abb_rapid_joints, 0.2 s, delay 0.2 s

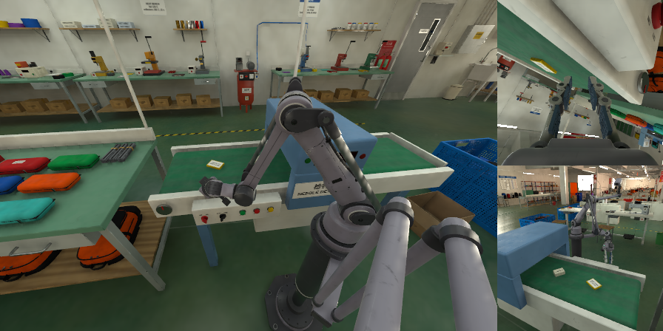R joints -25 40 158 -42 60 34, 536 94 859, 69 -33 -64, 11 93 -36, 30. Camera 53 411 1400, 48 -63 -61, -80 -61 0
MoveAbsJ [-24.7,40.2,158.0,-42.5,60.4,33.9], vmax, fine, tool0;
g_MoveTo 29.6;

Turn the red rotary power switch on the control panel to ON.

MoveAbsJ [-42.7,50.2,160.6,-58.5,81.4,51.2], vmax, fine, tool0;
